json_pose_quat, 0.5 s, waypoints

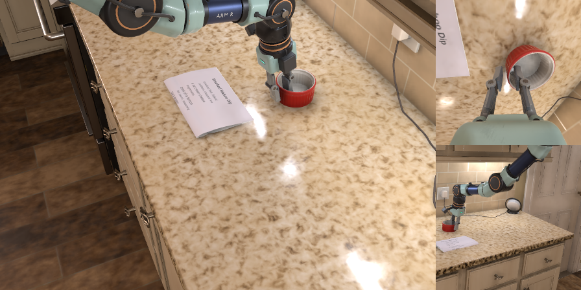R 556 96 37, 17 3 -99, 97 17 17, 22. Base. Camera 108 -690 771, 24 66 -71, 92 -38 -4
{"arm": {"position": [0.556, 0.096, 0.037], "rotation": [0.055, 0.641, 0.762, 0.065], "gripper": 0.022}, "base": [0.000, 0.000, 0.000]}

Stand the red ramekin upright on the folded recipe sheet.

{"arm": {"position": [0.556, 0.096, 0.034], "rotation": [0.056, 0.642, 0.762, 0.068], "gripper": 0.000}}
